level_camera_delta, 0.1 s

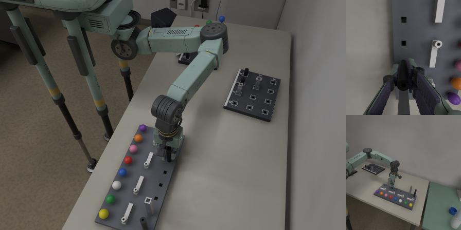R -23 813 477, 0 100 0, -96 0 29, 16. Base. Camera 876, -1 78 63, 100 1 0

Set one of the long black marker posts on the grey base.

R500490500500500500484 B500500500
